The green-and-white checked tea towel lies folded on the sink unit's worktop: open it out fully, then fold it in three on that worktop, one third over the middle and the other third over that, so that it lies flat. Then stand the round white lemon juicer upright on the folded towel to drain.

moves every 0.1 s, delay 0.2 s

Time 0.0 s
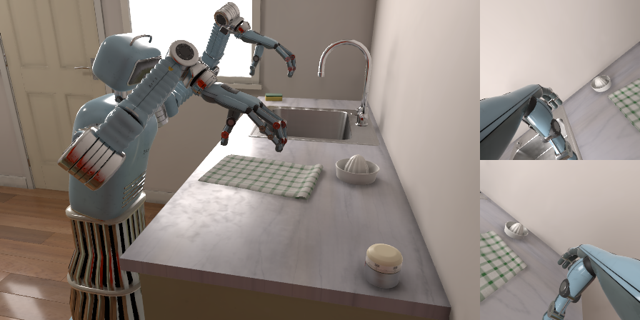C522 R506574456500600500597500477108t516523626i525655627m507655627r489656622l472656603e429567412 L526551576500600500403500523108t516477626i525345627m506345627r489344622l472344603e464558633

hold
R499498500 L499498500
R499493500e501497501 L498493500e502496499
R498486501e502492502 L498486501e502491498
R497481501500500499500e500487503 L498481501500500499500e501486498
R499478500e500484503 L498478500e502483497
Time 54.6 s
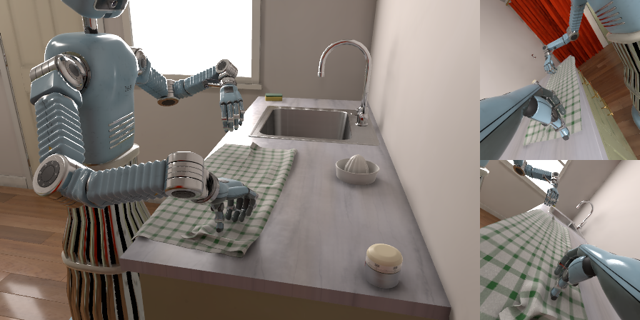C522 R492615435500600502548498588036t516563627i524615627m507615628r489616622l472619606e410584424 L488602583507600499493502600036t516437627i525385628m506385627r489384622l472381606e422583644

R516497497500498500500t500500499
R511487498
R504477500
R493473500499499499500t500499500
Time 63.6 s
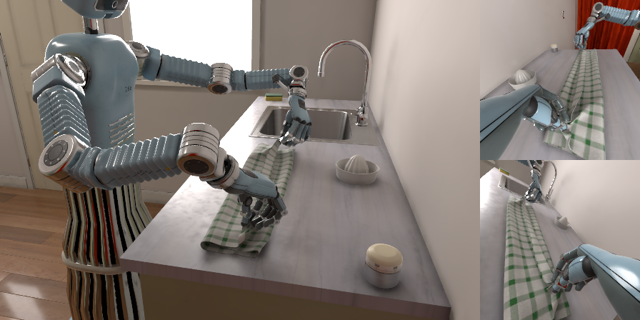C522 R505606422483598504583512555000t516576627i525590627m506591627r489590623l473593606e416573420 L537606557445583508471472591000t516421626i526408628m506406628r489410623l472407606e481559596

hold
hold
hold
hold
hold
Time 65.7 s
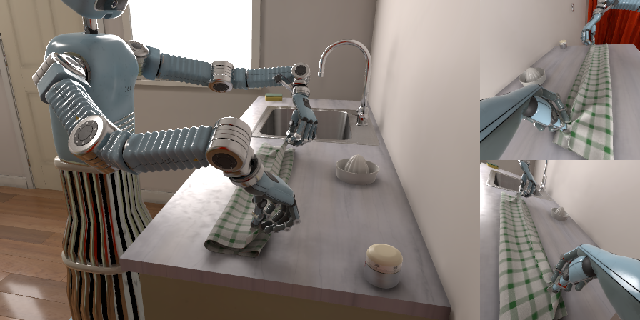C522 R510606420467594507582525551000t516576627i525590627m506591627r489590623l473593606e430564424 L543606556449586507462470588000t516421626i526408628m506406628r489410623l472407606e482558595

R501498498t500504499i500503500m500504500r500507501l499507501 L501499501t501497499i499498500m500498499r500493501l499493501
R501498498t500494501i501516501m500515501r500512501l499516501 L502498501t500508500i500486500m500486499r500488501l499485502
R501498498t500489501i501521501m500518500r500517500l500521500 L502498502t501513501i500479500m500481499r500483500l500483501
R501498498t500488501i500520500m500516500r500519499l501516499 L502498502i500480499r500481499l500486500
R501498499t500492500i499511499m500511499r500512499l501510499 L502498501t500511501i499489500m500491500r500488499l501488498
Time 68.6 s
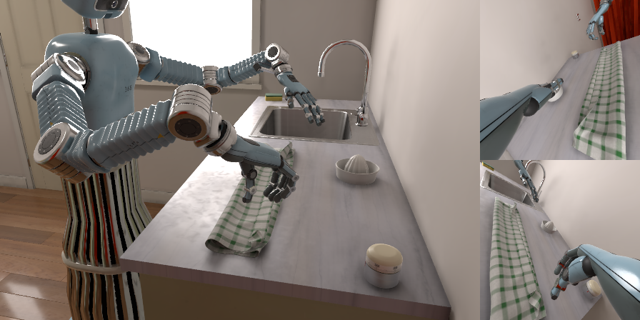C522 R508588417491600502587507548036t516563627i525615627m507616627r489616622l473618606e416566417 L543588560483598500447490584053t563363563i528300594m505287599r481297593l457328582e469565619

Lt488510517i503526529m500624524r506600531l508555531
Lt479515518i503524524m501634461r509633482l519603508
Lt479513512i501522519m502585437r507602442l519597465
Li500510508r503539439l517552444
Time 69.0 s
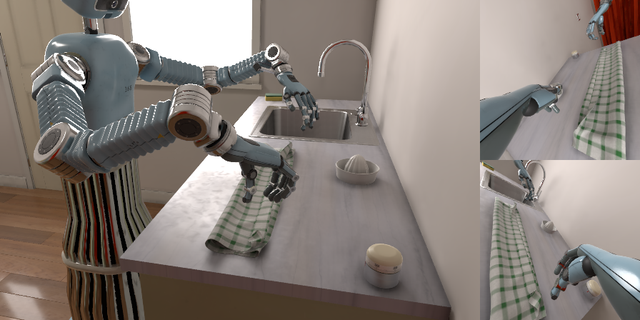C522 R508588417491600502587507548036t516563627i525615627m507616627r489616622l473618606e416566417 L543588560483598501447490584000t549372580i532321618m505414621r487403625l462391613e469565619

Lt495504503i499507505r500505472
Lt497502501m500500492l501501492
L499500502500501500500r500500497l500500497
L496505510499504498500t499500501l501500498
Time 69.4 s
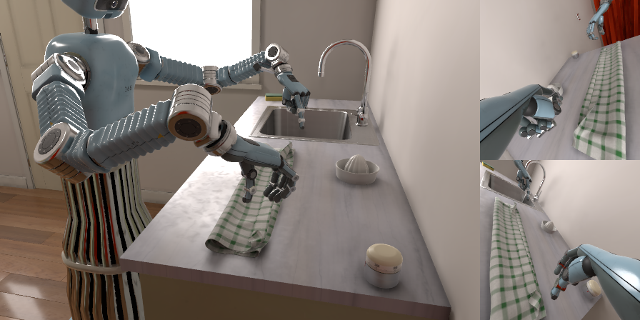C522 R508588417491600502587507548036t516563627i525615627m507616627r489616622l473618606e416566417 L543588560483598501447490584000t536381586i532333627m506438573r490442565l478443558e469565619

L492511520497508495500t500500499
L488516530496511493500
L486519537495514492500
L486521538495515492500
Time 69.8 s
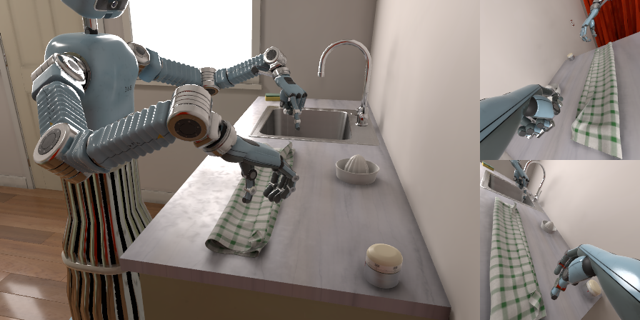C522 R508588417491600502587507548036t516563627i525615627m507616627r489616622l473618606e416566417 L540592568490599498456497590000t535381586i532333627m506438569r491442563l479443557e464569624

L487522536496514492500
L492525525497511494500
L499528512498507497500
L506526499500504499500
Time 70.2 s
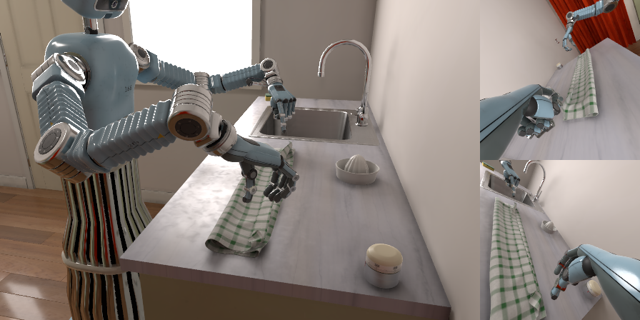C522 R508588417491600502587507548036t516563627i525615627m507616627r489616622l473618606e416566417 L535602583501600492476508597000t535381585i531333627m506438569r491442563l479443557e458574628

L512521491
L516512489
L517504489
L513500486
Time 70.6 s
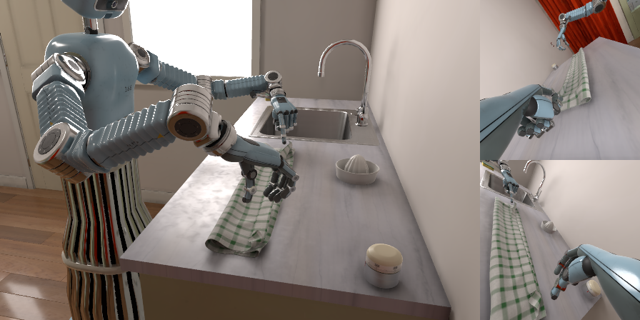C522 R508588417491600502587507548036t516563627i525615627m507616627r489616622l473618606e416566417 L540612580501600491480509598000t535381585i531333627m506438569r491442563l479443557e463575621

L507500482
L501500481
L496501480
L493502480
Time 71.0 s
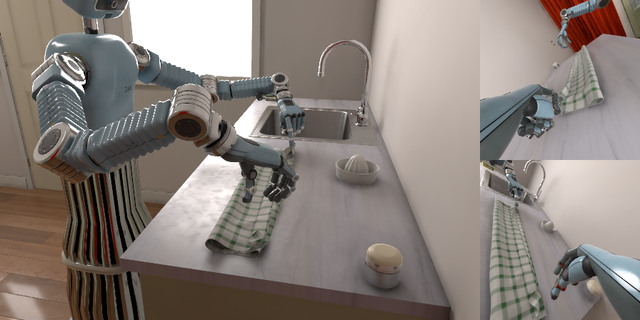C522 R508588417491600502587507548036t516563627i525615627m507616627r489616622l473618606e416566417 L544612573502600492479508598000t535381585i531333627m506438569r491442563l479443557e467575616

L493501480
L493501480e495506501
L493502480499500500500
L493501480
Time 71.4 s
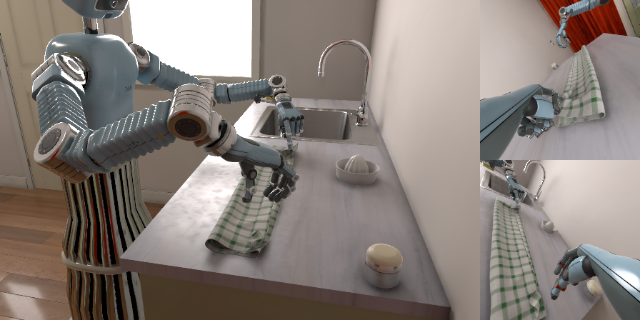C522 R508588417491600502587507548036t516563627i525615627m507616627r489616622l473618606e416566417 L541613564502600493479508598000t535381585i531333627m506438569r491442563l479443557e464578616

L493501480
L494500480
L494500479
L494500479
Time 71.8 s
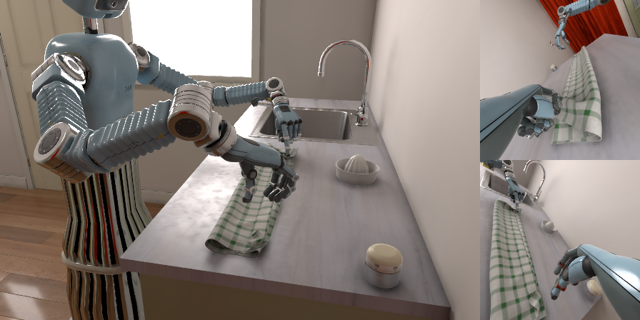C522 R508588417491600502587507548036t516563627i525615627m507616627r489616622l473618606e416566417 L538613555502600492479508597000t535381585i531333627m506438569r491442563l479443557e463581615

L494500479
L495500480
L495500480
L495500479
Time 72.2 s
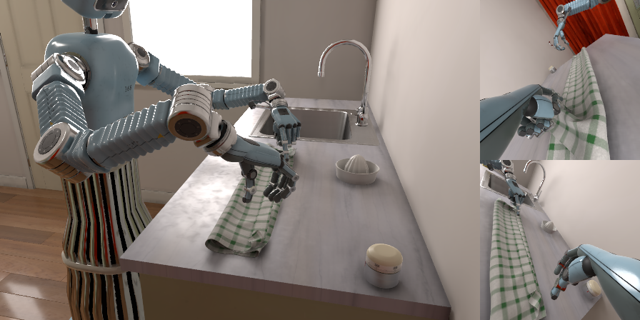C522 R508588417491600502587507548036t516563627i525615627m507616627r489616622l473618606e416566417 L536613545502600492479508597000t535381585i531333627m506438569r491442563l479443557e463583612

L495500479
L494500479
L494500480
L495500480
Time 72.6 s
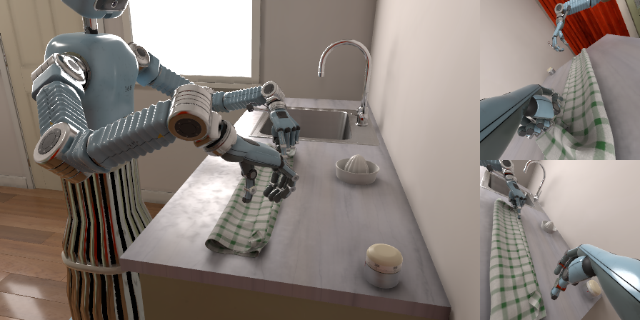C522 R508588417491600502587507548036t516563627i525615627m507616627r489616622l473618606e416566417 L533614536502600492479508597000t535381585i531333627m506438569r491442563l479443557e464585609

L495500480
L496500484
L497500489
L498500494
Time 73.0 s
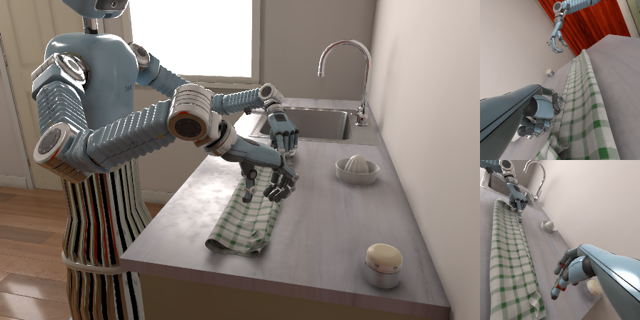C522 R508588417491600502587507548036t516563627i525615627m507616627r489616622l473618606e416566417 L531614527502600492479508597000t535381585i531333627m506438569r491442563l479443557e464587606

hold
hold
hold
L500492502
L500484503
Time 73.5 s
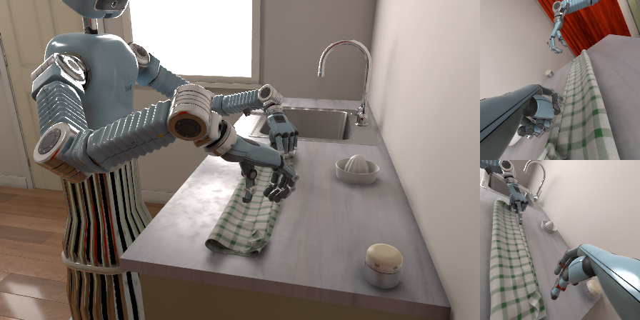C522 R508588417491600502587507548036t516563627i525615627m507616627r489616622l473618606e416566417 L531614526502600492479509597000t535381585i531333627m506438569r491442563l479443557e464587605

L500477503
L501473504
L501473508500499500500
L502475514500498500500
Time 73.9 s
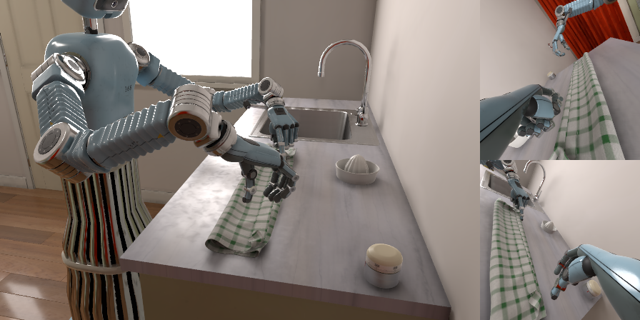C522 R508588417491600502587507548036t516563627i525615627m507616627r489616622l473618606e416566417 L531605527502600492479509597000t535381585i531333627m506438569r491442563l479443557e466583607

L504477525501496501500
L506480535501495501500
L507485540501494500500
L508489542501493501500
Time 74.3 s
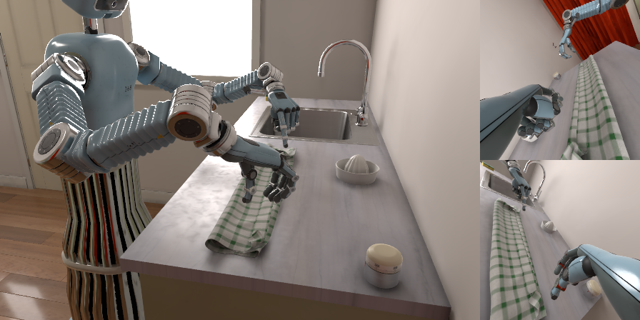C522 R508588417491600502587507548036t516563627i525615627m507616627r489616622l473618606e416566417 L533594538502600493474508596000t535381585i531333627m506438569r491442563l479443557e466578613

L508489543502493501500
L508489543502493501500
L508489542501493501500
L507490541502493500500
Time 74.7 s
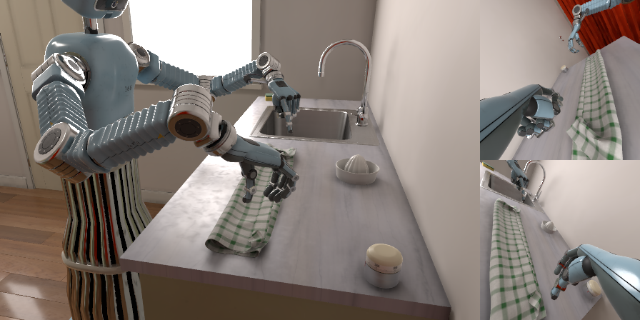C522 R508588417491600502587507548036t516563627i525615627m507616627r489616622l473618606e416566417 L537589557502600495463505593000t535381585i531333627m506438569r491442563l479443557e463574622

L506492534502495500500
L504494524501496501500
L502497511
L501499503
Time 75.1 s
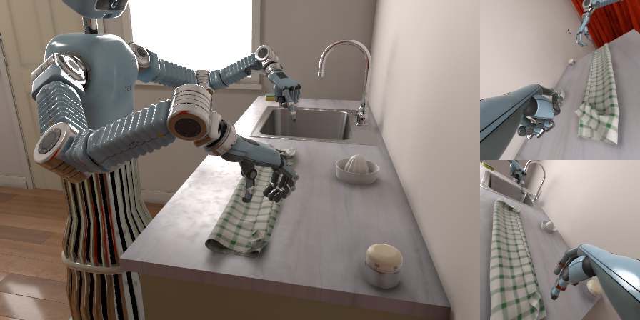C522 R508588417491600502587507548036t516563627i525615627m507616627r489616622l473618606e416566417 L540586572501600496455504589000t535381585i531333627m506438569r491442563l479443557e460570628

hold
hold
hold
Lt500506510i499501500m500499505r500500501
Lt497528531i497505501m500491529r499499516l501502505
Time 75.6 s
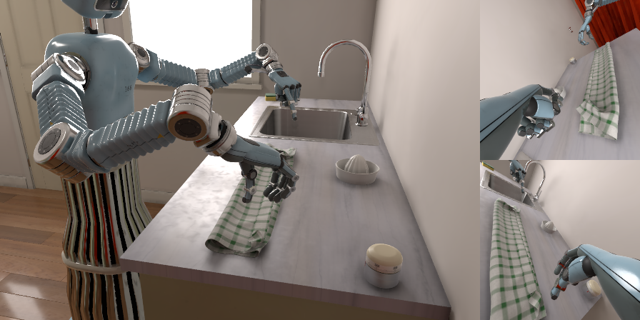C522 R508588417491600502587507548036t516563627i525615627m507616627r489616622l473618606e416566417 L540586573501600497455503589000t535381585i531333627m506438569r491442563l479443557e460570628

Lt490563542i495505500m500456555r498476550l502497536
Lt485582530i495505500m500424551r497431560l498462561
Lt485566511i497507499m501421525r499409539l492412544
Lt490538498i498505500m501451503r500427508l492409509
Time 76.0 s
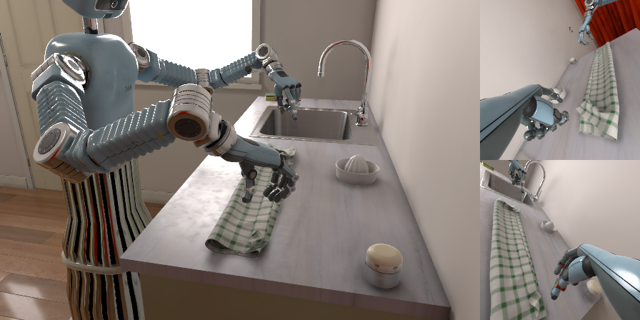C522 R508588417491600502587507548036t516563627i525615627m507616627r489616622l473618606e416566417 L540586573501600497455503589053t526438629i527340628m506397625r489418615l480438597e460570628

Lt496516497m501478497l498447488
Lm500492498r500488496l500480488
Ll500492494
hold
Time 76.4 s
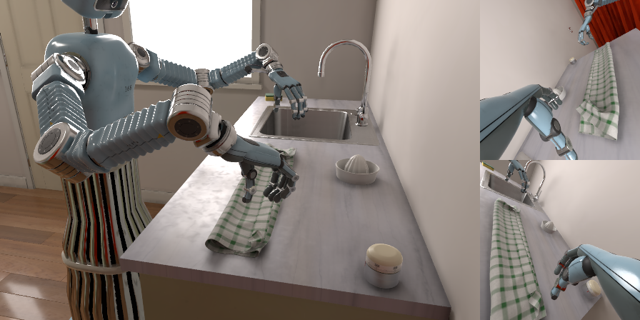C522 R508588417491600502587507548036t516563627i525615627m507616627r489616622l473618606e416566417 L540585573501600497455503589108t517477627i525344628m507346628r489345623l473349607e460570628

hold
hold
hold
R499501501499499499500t500501500r500497500l500498500 L500501498500498500500t500495501i500507500m500507500r500507500l500504502
R499502502499499498500t500503500i500498500m500499500 L500502495500496500500t500479501i500512500m500512500r500512500l500511502
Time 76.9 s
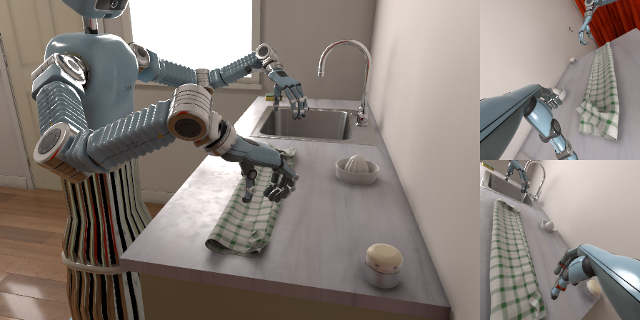C522 R508588417491600502587507548036t516563627i525615627m507616627r489616622l473618606e416566417 L540586573501600497455503589108t517478627i525344628m506345627r489344622l472345604e460570628

R499503502499498497500t500502500i500497500m500497500r500498500l500498500 L501504492500495500500i500511500m500512500r500512500l500512501
R499505502498498497500t500502500i500498500m500499500 L502505491500494500500t500493499i500511500m500512500r500512500l499509498e497502502
R499505502497498497500t500499500 L502505490500493500500t500496499i500511499m500512500r500512500l499509498
R499504503497498496500t500502500i500498500m500499500 L502505490500493499500i500511500m500512500r500512500l500511499
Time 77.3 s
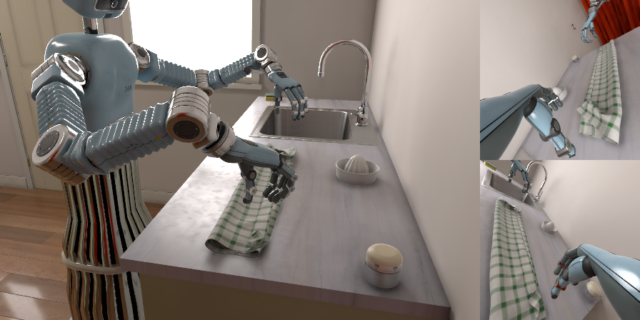C522 R508589417495600500586505550032t516565627i525613627m507614627r489613622l473616606e414568417 L540587570501600497449503586086t517459628i524357628m506357627r489356622l473359608e459571628

R499504503498498496500t500499500i500499500m500499500 L501505490500493499500i500512500m500512500r500512500l500511499
R498505503498497496500t500502500i500498500 L501505490500493500500i500512500m500512500r500512500l500511500
R498505503498497497500t500500499i500501500m500499500 L502505490500493500500i500512500m500512500r500512500l500512500
R499505503498498497500 L502505490500493500500t499504502i500512500m500512500r500512500l500511500
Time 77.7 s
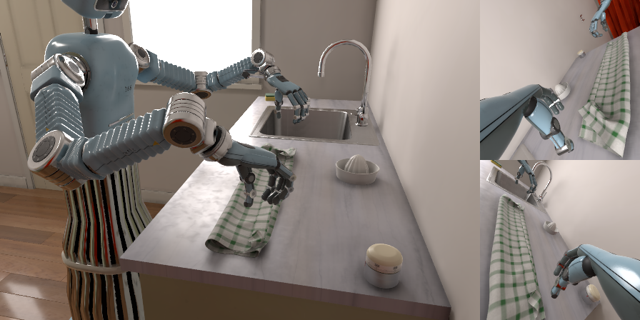C522 R508591418501600496585502553030t516566627i525612627m507613627r489613622l472616606e411571417 L541589566502600498440503580068t517457627i524372627m506373627r489372622l472372606e458573628

R499504502498498496500t500499500i500501500 L502505490500493500500t499511502i501500500m500499500r500504500l500502500
R499504502498498496500 L502505490500493500500t500505499i500499500m500498500r500503500l500501500
R499505503498498497500 L501504490500493500500t500495498i500505500m500504500r500503500l500501500
R499505503498498497500 L501505490500493500500t500490498i500505500m500505500
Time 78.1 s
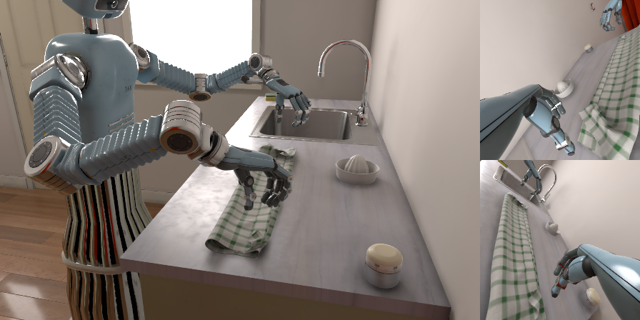C522 R508593419506599492583499556030t516566626i525612627m507613628r489613622l472616606e409574418 L542592561501600498431502573067t516464629i525381627m506382627r489384622l472382606e459574626

R499505503498498496500 L502505490500493499500t500492499i500505500m500505500
R499505503497497496500 L502505489500493499500t500492500i500502500m500502500l500501500
R498505502497497497500 L502505490500493500500t500488500
R499505502498498497500 L502504490500494500500t500488500
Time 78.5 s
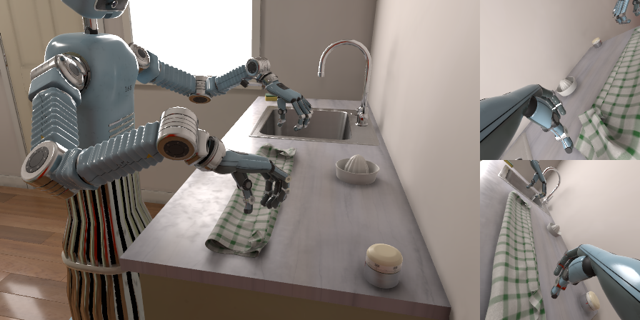C522 R508596420512599489581496559031t516565627i525612627m507613628r489613622l473616606e407576418 L543594556502600498424503564053t516455628i525386627m506386627r489387622l472384606e459577624

R499504503498498496500 L501505490500494500500t500488499
R499505503498498496500 L502505490500493500500t500488499
R499505503498498497500 L502504490500493500500t500499500i500502500m500501500
R499505502498498497500 L502505490500493500500t500496500i500501500
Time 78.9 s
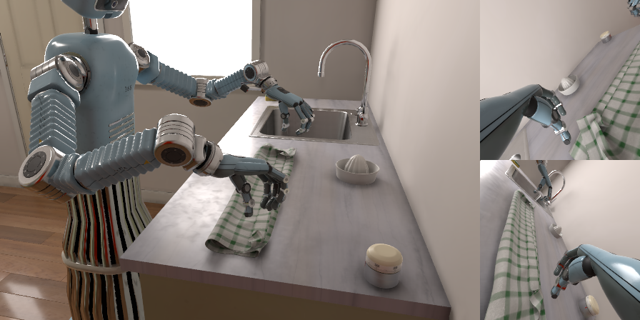C522 R508598421518597486578494562031t516565627i525612627m507613628r489613622l473616606e405579419 L544597552502600499417502556037t516441627i525387627m506387627r489387622l472384606e461579620

R498505502498498496500 L502505490500493500500t500498500i500501500
R498504503498498496500 L501505490500493500500t500494500i500502500m500501500
R499503502498498497500 L501503492500495499500t500501500i500499500m501500500
R500503501 L501502495500497499500t500499500i500501500m500501500
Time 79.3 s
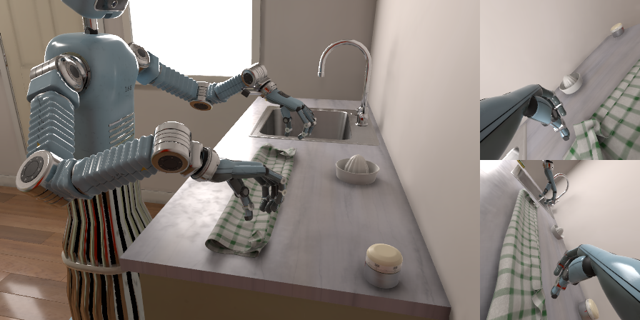C522 R507600422524596483576492564031t516565627i525612627m507613628r489613622l473616606e402582420 L545599547501600499411502546032t516436627i525389627m506388627r489387622l472384606e462582615

R500501501499499499500 L500501497500498500500t500500499i500498500m500499500
Li500499500
hold
Lt500499500
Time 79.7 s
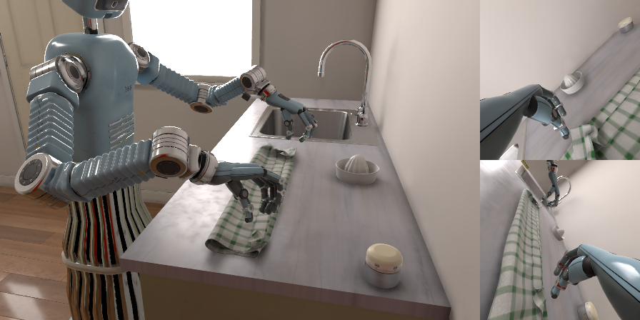C522 R508601423527595482575492566031t516565627i525612627m507613628r489613622l473616606e402582420 L546600545502600499409502542030t516435627i525389627m506388627r489387622l472384606e463583614

R500501500 L500501501
R500504500 L500504500
R500508501 L500508500
R500512500 L499513500
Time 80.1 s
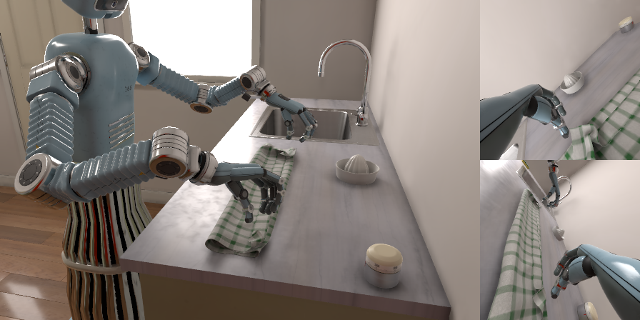C522 R508602423527595482575492566031t516565627i525612627m507613628r489613622l473616606e402583421 L546600545502600499409502542030t516434627i525388627m506388627r489387622l472384606e463583614

R499515500 L499515500
R499516500 L500516500
R500515500 L500515500
R500512500 L499513500
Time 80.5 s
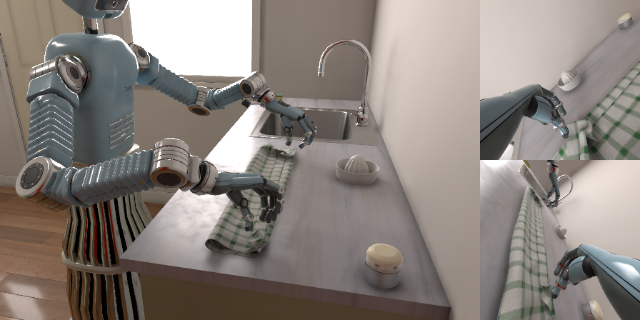C522 R507608423527595482575492566031t516565627i525612627m507613628r489613622l472616606e401585422 L546607545502600499409502542030t516434627i525388627m506388627r489387622l472384606e461586613

R500509500 L499509500
L499504500
L500501500
R499500501
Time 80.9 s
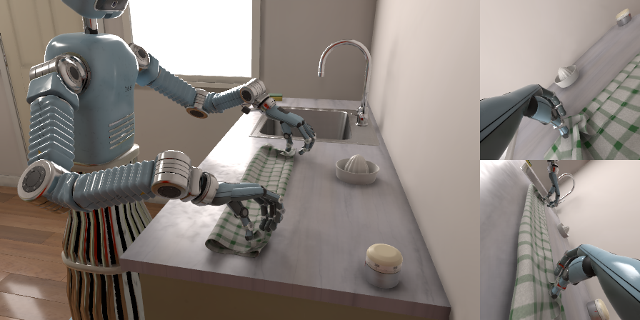C522 R508612423527595482575492566031t516565627i525612627m507613628r489613622l473616606e401587423 L545611545502600499409502542030t516434627i525388627m506388627r489387622l472384606e459588613

Rt500505502i500495500m500495500r500495500l500495500 Lt500496502i500505500m500505500r500505500l500505500
Lt500495500
Rt500505500i500495500m500495500r500495500l500495500 Lt500493499i500505500m500505500r500505500l500505500
Rt500507498i500495500m500495500r500495500l500495500 Li500505500m500505500r500505500l500505500
